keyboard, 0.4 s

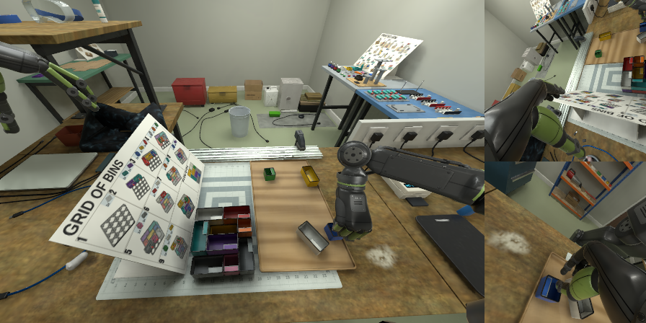R 289 458 195, 1 100 0, -2 0 -100, 4, tips 15 33 125, 16 60 126, 6 44 74, -10 40 66, -21 39 59. L -350 147 279, 0 100 0, -69 0 -72, 96, tips 15 12 123, 21 -106 124, 4 -106 125, -13 -107 122, -28 -104 102. Base. Camera 534, 0 69 72, 100 0 0

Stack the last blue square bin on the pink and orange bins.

R> a6 f19 s2 x1
